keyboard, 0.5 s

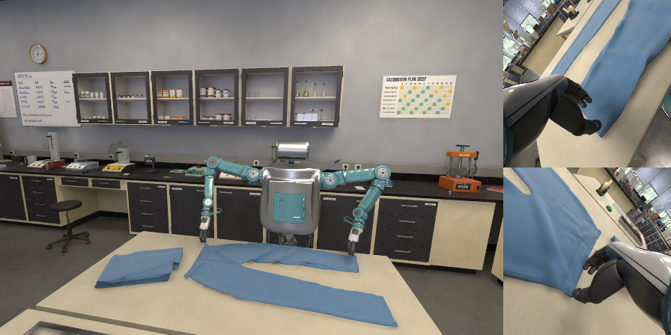R -281 712 1388, 1 100 5, -17 5 -99, 44, tips 15 17 124, 21 76 125, 4 76 126. L 602 724 1280, 3 100 3, 54 -4 84, 40, tips 15 -19 124, 21 -74 125, 4 -74 126. Base. Camera 778, 0 18 98, 100 -1 0

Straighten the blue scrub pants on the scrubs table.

R> a2 f4 w3 x1 L> d2 f4 w14 e1
